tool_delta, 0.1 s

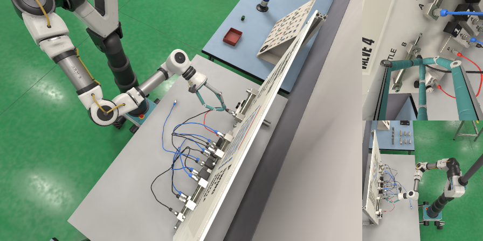R 204 758 389, 73 45 -52, -36 89 27, 0, tips 0 -5 197, 5 2 198, -5 2 197. Base. Camera 1038, 2 92 39, 100 -2 0

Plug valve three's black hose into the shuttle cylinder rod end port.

R501499508500500500516t500514495i480489490m521489490 B500500500
